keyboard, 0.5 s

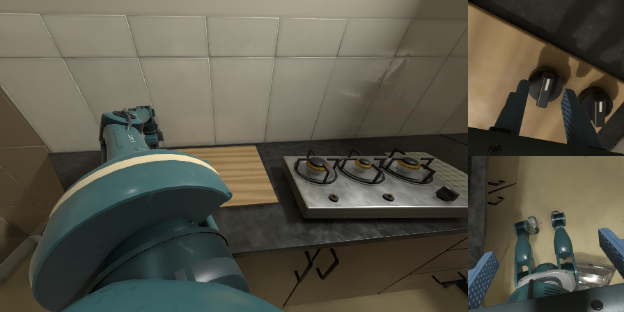R 377 3 4, 0 100 0, 50 0 -87, 110. L -378 432 647, 0 100 0, -33 0 94, 36. Base. Head 60 34. Camera 482, 0 56 83, 100 0 0

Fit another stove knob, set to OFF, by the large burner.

L> f7 e1
